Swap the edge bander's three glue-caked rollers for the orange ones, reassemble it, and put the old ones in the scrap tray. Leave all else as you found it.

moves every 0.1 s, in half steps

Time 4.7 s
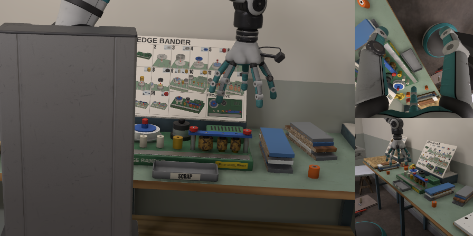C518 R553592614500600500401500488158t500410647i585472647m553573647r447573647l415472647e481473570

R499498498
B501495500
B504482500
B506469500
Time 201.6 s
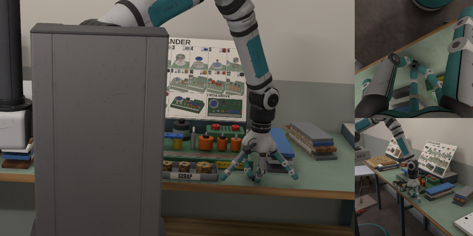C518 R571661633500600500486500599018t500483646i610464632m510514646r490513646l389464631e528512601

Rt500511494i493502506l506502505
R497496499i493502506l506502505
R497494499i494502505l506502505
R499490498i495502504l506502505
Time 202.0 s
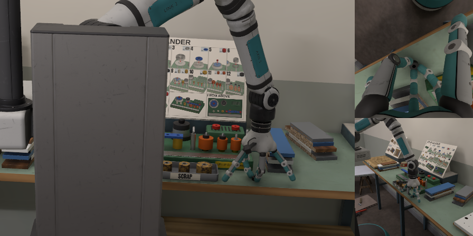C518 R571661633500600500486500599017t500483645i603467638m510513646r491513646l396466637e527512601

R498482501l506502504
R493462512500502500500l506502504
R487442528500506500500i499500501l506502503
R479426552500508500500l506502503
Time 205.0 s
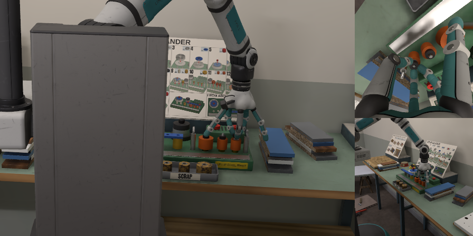C518 R558640669500600500500500600017t500483645i600467640m510513646r491513646l410471645e512506613

R498508497
hold
hold
hold
Rt500507496m496493496r504495497
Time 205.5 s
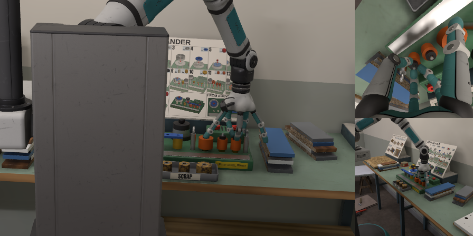C518 R558641668500600500500500600017t500483645i600467640m510513646r491513646l410471645e512506613

Rt500502499m499498499r501498499
Rt500499500m500501500r500501500
Rr500501500
Rt500499500m501501500r500501500
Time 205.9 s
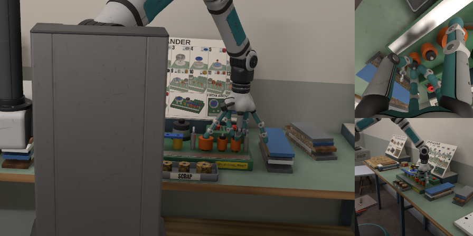C518 R558641668500600500500500600019t500482646i600467640m510514646r490514646l410471645e512506613

R497496499m501501500r499501500
R497492499t500497500m502503500r498503500
R499488498t500493500i504499497m505507500r495507500l492498496
R498480497t500489500i507498495m506509500r493509500l487496492
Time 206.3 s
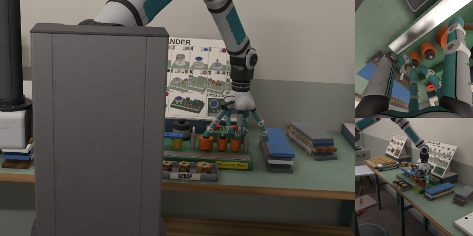C518 R558640669500600500500500600029t500477646i601467639m513518646r487518646l407470643e512506613

R493472497t500488501i510497492m508510501r492511501l487496492
R473466499t500487501i507498494m508510501r492511501l487496491
R443464501t500490501i506498495m507509501r494509501l490497493
R407474501t500494500i504498496m504506500r496506500l492497494
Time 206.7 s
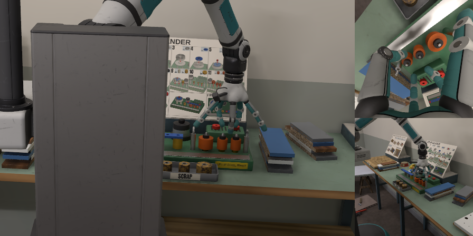C518 R550633669500600500501500600058t500462647i610464632m522529647r479530647l392465633e507499611

R379484501l494498495
R366492499i502499498
R364494501
R366496499
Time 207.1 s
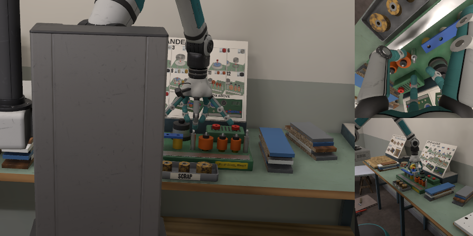C518 R524632669501600500500500600061t500461647i612463629m523531647r477531647l388464630e493491611

R367496501
R371502501
R385508499
R419516500
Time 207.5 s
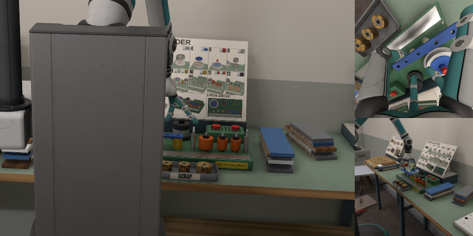C518 R493633669501600500501500600061t500461647i613463629m523531647r477532647l387464629e479487612

R455522501
R483518499
R496508498
hold
